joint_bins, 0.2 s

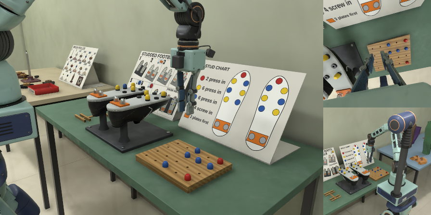R joints 36 40 26 94 -20 52 -5, 535 -157 146, -1 1 -100, 5 -100 -1, 27. Torso joints 379. Base. Camera -37 -772 404, 58 76 -30, 79 -61 0

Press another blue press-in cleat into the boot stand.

135 143 123 120 123 121 118 49 128 128 128 128
